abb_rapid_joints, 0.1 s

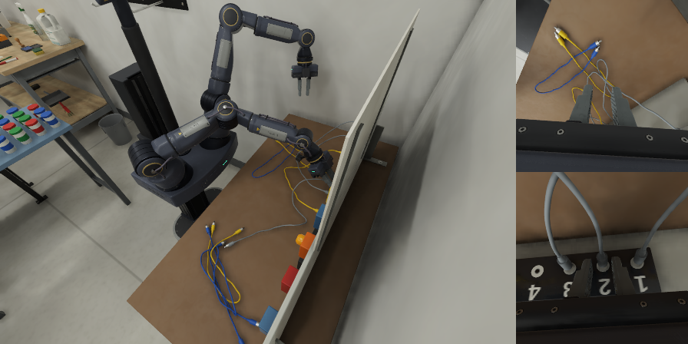R joints -62 99 -78 52 55 40 22, 659 168 888, 65 -1 -76, 1 100 0, 25. L joints 80 12 49 87 -9 74 -89, 379 464 1057, 17 -25 -95, 83 55 0, 25. Torso joints 513. Base. Camera 753 -469 1652, -39 53 -76, 85 53 -6
T_ROB_R: MoveAbsJ [-62.4,98.7,-78.0,52.2,55.2,40.5,22.4], vmax, fine, tool0;
T_ROB_R: g_MoveTo 25.4;
T_ROB_L: MoveAbsJ [79.9,11.7,49.2,87.3,-8.7,73.9,-88.6], vmax, fine, tool0;
T_ROB_L: g_MoveTo 24.6;
Set_torso [512.6];
Set_base [0.0,0.0,0.0];

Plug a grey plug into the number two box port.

T_ROB_R: MoveAbsJ [-62.4,98.7,-78.1,52.1,55.1,40.6,22.6], vmax, fine, tool0;
T_ROB_R: g_MoveTo 27.1;
T_ROB_L: MoveAbsJ [79.8,11.8,49.2,87.2,-8.8,74.0,-88.5], vmax, fine, tool0;
Set_base [0.1,0.1,0.0];
